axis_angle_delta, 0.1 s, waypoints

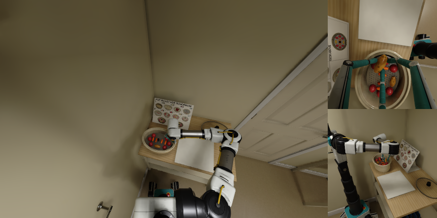R 487 -78 175, 6 -3 -100, -80 60 -6, 31, tips 0 -24 199, 18 11 198, -18 11 199. Base. Camera 50 -8 1195, 61 0 -79, 0 -100 0

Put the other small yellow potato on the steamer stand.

position: 4.1 6.6 -1.2; rotation: -0.07 -0.05 1.00 17.2; gripper: 1.5; thumb: 0.0 0.7 -0.1; index: -0.1 -0.6 -0.1; middle: 0.0 -0.3 -0.1
base: 0.0 0.0 0.0
